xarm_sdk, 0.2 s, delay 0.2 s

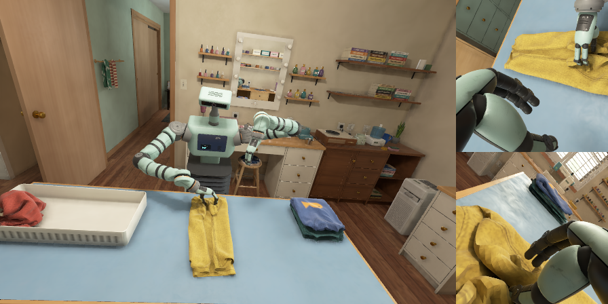R 519 2 837, 0 28 -96, 10 96 28, 36, tips 12 15 105, 17 64 105, 3 64 105. L 469 182 1073, -21 12 -97, -86 45 24, 39, tips 12 -13 105, 18 -66 106, 4 -65 105. Base. Camera 1373 -48 1514, -91 12 -41, 8 99 11
right.set_servo_cartesian([518.6, 1.6, 837.3, 163.9, -1.4, 174.3])
right.set_gripper_position(379)
right.move_thumb(12.2, 15.5, 104.7)
right.move_index(17.4, 64.0, 105.2)
right.move_middle(3.0, 64.0, 105.4)
left.set_servo_cartesian([469.1, 181.9, 1073.3, 165.9, 0.2, -118.0])
left.set_gripper_position(416)
left.move_thumb(12.3, -13.4, 104.6)
left.move_index(17.8, -65.7, 105.8)
left.move_middle(3.6, -65.3, 105.2)
base.move(0.0, 0.0, 0.0)

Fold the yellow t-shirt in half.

right.set_servo_cartesian([518.1, -1.1, 847.1, 165.1, -1.7, 173.0])
right.set_gripper_position(393)
right.move_thumb(12.3, 14.7, 104.7)
right.move_index(17.3, 64.4, 105.2)
right.move_middle(3.1, 64.4, 105.4)
left.set_servo_cartesian([466.7, 171.0, 1056.7, 167.5, 0.1, -119.0])
left.set_gripper_position(431)
left.move_thumb(12.4, -13.2, 104.6)
left.move_middle(3.6, -66.3, 105.2)
